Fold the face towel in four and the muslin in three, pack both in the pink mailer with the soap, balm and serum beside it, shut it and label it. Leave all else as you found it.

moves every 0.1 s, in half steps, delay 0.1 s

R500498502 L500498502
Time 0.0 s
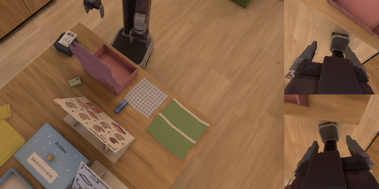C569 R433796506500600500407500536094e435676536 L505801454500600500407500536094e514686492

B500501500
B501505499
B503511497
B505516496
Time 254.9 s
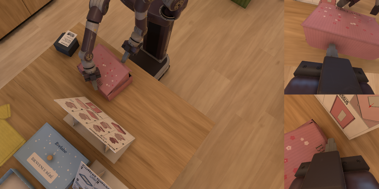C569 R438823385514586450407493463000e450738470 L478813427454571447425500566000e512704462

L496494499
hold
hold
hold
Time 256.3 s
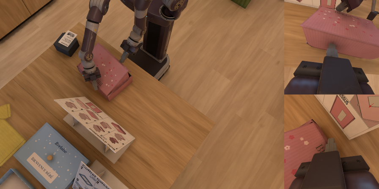C569 R438823385514586450407493463000e450738470 L477810425454571447425500566000e513701463

L491498493
L493498493
hold
hold
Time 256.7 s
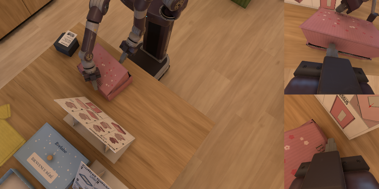C569 R438823385514586450407493463000e450738470 L475810424454571447425500566000e512701462

hold
L495500497
L493502495
L493506495
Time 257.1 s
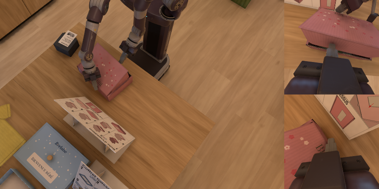C569 R438823385514586450407493463000e450738470 L475810424454571447425500566000e512701462

L493508497
L496512499
L498514500500500500500
L498514500
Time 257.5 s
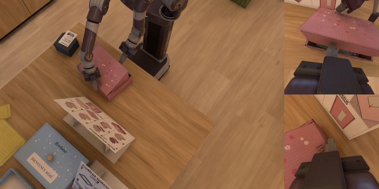C569 R438823385514586450407493463000e450738470 L475812423454571446425500566000e511703461

L498514500
L498514500
L498512500
L498512502
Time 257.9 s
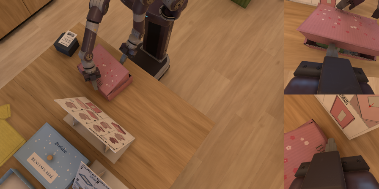C569 R438823385514586450407493463000e450738470 L475815424454571446425500566000e510706460

L500514502
L500512502
L500510502
L500506500
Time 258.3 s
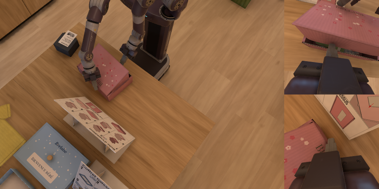C569 R438823385514586450407493463000e450738470 L475818424454571446425500566000e509708460

L500504500
hold
hold
hold
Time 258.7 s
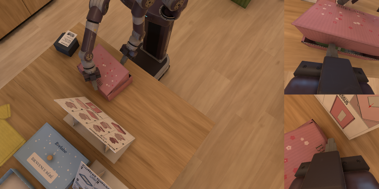C569 R438823385514586450407493463000e450738470 L475819424454571446425500566000e508710460

L500502502
L502504502
L503506504
L501506504
L501506504
